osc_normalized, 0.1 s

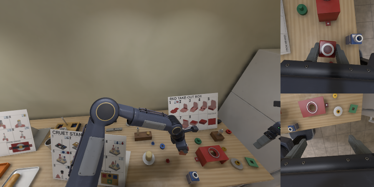R 253 -536 338, 0 0 -100, 0 -100 0, 110. L 340 -262 146, -5 -46 -88, -99 10 0, 40. Base. Camera 60 -4 744, 80 -1 -60, -1 -100 0

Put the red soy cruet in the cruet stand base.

[0.000, 0.000, 0.000, 0.000, 0.000, 0.000, -1.00, 0.003, -0.001, 0.037, 0.005, 0.001, 0.014, 0.46, 0.000, 0.000, 0.000]
